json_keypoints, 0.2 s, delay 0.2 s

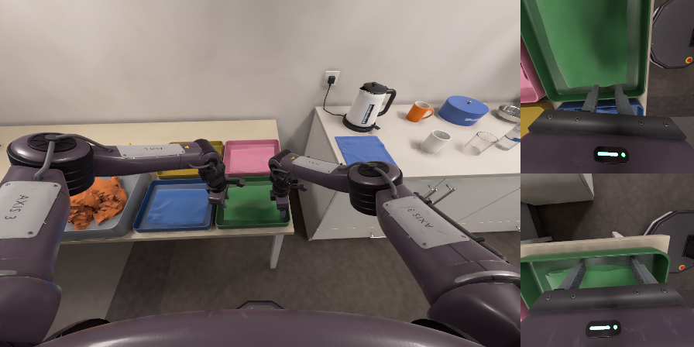R 552 -92 19, 2 -9 -100, -100 -6 -1, 82. L 531 144 92, 7 -6 -100, -99 15 -8, 29. Base. Head 0 50. Camera 134 1 749, 64 0 -77, 0 -100 0
{"right": {"points": [549.7, -81.9, 138.3, 603.1, -89.3, 19.5, 500.9, -95.3, 18.1]}, "left": {"points": [522.9, 151.1, 211.6, 506.8, 148.2, 90.2, 555.4, 140.7, 93.9]}, "base": [0.0, 0.0, 0.000], "head": [0.001, 0.874]}

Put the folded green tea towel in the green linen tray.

{"right": {"points": [545.3, -81.7, 135.2, 600.1, -89.6, 16.1, 493.8, -95.0, 15.2]}, "left": {"points": [523.1, 150.9, 211.7, 506.9, 148.1, 90.3, 555.5, 140.6, 94.0]}}
